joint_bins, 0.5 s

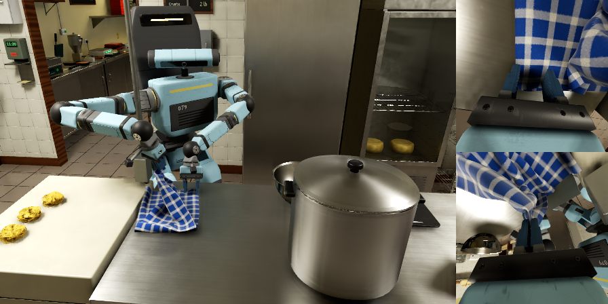R joints 112 69 -111 98 -61 83 104, 560 -443 186, -7 37 -93, -98 -19 0, 2. L joints 91 -22 -110 62 -96 57 50, 555 -305 22, 28 -24 -93, -64 -77 0, 42. Torso joints 283. Camera 1634 -985 757, -71 58 -40, 64 77 0

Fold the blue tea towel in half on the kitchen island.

128 128 128 128 128 128 128 0 128 137 128 131 129 126 122 113 128
